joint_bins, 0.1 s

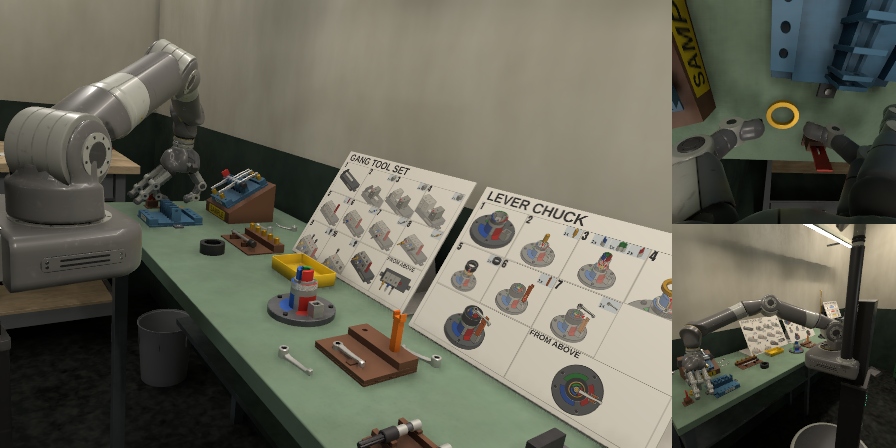R joints -36 63 26 53 -40 74 -138, 554 577 29, -2 14 -99, -99 12 3, 48, tips 0 -36 158, 30 125 157, 0 35 160, -30 124 157. Torso joints 780. Base. Camera -191 -857 390, 69 68 -24, 72 -69 12

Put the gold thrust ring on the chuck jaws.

128 129 128 129 128 126 129 80 128 128 128 128 128 128 128 128 128 128 128 128 128 128 128 128
